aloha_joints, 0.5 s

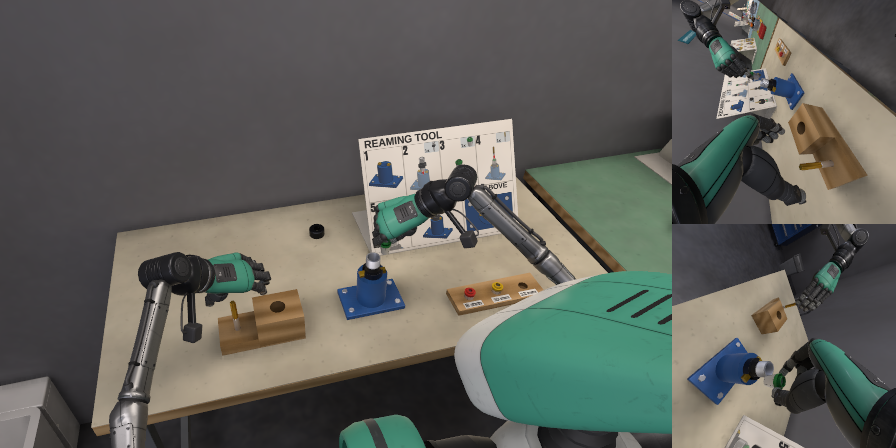R joints 76 13 -44 80 70 -79 -59, 599 45 182, 49 7 -87, -17 99 -2, 10, tips 15 29 125, 16 64 126, 7 46 63, -10 42 56, -22 42 51. L joints 48 75 -25 96 107 -70 -78, 536 366 152, 47 7 -88, -15 99 -1, 90, tips 15 6 124, 21 -99 126, 4 -99 125, -13 -100 122, -28 -99 105. Torso joints 230. Base. Camera -154 302 879, 76 -15 -64, -20 -98 0
[0.842, 1.310, -0.432, 1.681, 1.864, -1.217, -1.370, 0.94, 0.015, 0.006, 0.124, 0.021, -0.099, 0.126, 0.004, -0.099, 0.125, -0.013, -0.100, 0.122, -0.028, -0.099, 0.105, 1.330, 0.224, -0.772, 1.397, 1.213, -1.379, -1.031, 0.11, 0.015, 0.029, 0.125, 0.016, 0.064, 0.126, 0.007, 0.046, 0.063, -0.010, 0.042, 0.056, -0.022, 0.042, 0.051, 0.230, 0.000, 0.000, 0.000]

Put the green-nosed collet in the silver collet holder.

[0.841, 1.310, -0.431, 1.681, 1.865, -1.217, -1.371, 0.93, 0.015, 0.005, 0.124, 0.021, -0.099, 0.125, 0.004, -0.100, 0.125, -0.013, -0.100, 0.122, -0.028, -0.099, 0.105, 1.337, 0.182, -0.789, 1.363, 1.204, -1.365, -1.041, 0.00, 0.016, 0.042, 0.121, 0.017, 0.052, 0.122, 0.007, 0.045, 0.063, -0.010, 0.042, 0.056, -0.022, 0.041, 0.051, 0.230, 0.000, 0.000, 0.000]
